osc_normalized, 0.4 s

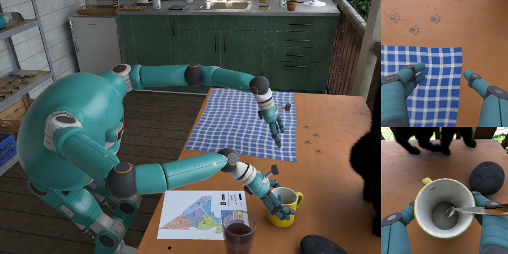R 815 -224 66, 78 4 -63, 7 -100 3, 63, tips 0 -41 145, 12 36 146, -12 42 146. L 787 145 76, 39 3 -92, -1 -100 -3, 74, tips 0 46 145, 12 -45 146, -12 -46 146. Camera 736 -1013 783, -22 83 -50, 97 24 -4

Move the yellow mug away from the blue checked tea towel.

[0.004, 0.001, -0.046, 0.000, 0.000, 0.000, 0.21, 0.000, -0.152, 0.033, 0.000, 0.114, 0.024, 0.000, 0.175, 0.038, 0.000, 0.000, 0.000, 0.000, 0.000, 0.000, -0.18, 0.000, 0.000, 0.000, 0.000, 0.000, 0.000, 0.000, 0.000, 0.000]
